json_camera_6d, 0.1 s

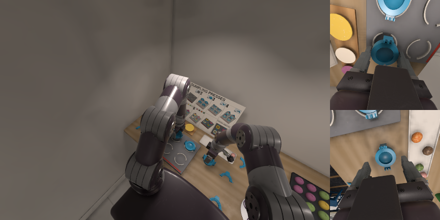R 286 289 811, -1 65 76, 65 -58 50, 81. L 85 162 905, 0 65 76, -65 57 -49, 67. Base. Camera 878, 0 -65 -76
{"right": {"position": [0.286, 0.289, 0.811], "rotation": [-0.762, -0.496, 0.417, 0.648, -0.576, 0.498], "gripper": 0.081}, "left": {"position": [0.085, 0.162, 0.905], "rotation": [0.758, 0.495, -0.425, -0.653, 0.575, -0.494], "gripper": 0.067}, "base": [0.000, 0.000, 0.000]}

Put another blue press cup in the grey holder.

{"right": {"position": [0.292, 0.297, 0.815], "rotation": [-0.762, -0.491, 0.423, 0.648, -0.577, 0.498], "gripper": 0.081}, "left": {"position": [0.090, 0.167, 0.904], "rotation": [0.763, 0.490, -0.421, -0.646, 0.578, -0.498], "gripper": 0.056}, "base": [0.000, 0.000, 0.000]}
